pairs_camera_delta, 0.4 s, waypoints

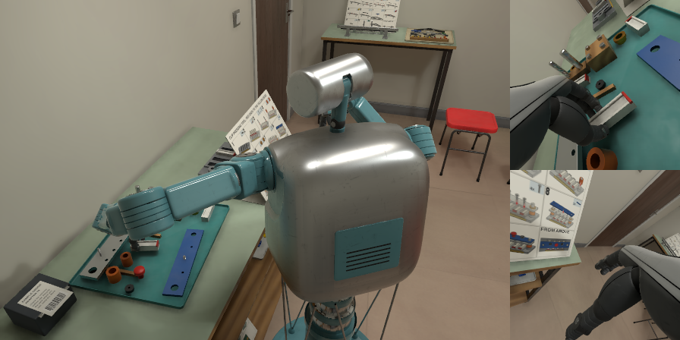R 288 -147 1515, 3 82 57, -25 -54 80, 96, tips 15 -12 123, 21 106 124, 4 106 125. L -364 230 1194, 2 83 56, 3 56 -83, 19, tips 15 -31 124, 24 -65 126, 7 -65 125. Base. Camera 898, -3 -82 -57

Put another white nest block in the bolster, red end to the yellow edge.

R: position x=+0 y=+0 z=+0 | L: position x=+54 y=-117 z=+85 rotation rx=+0.4 ry=+5.7 rz=+3.4 grip=-15 thumb thumb_x=+2 thumb_y=-16 thumb_z=-5 index index_x=+0 index_y=+8 index_z=-2 middle middle_x=-1 middle_y=+7 middle_z=-2 | base forward=+0 left=+0 turn_left=+0.0
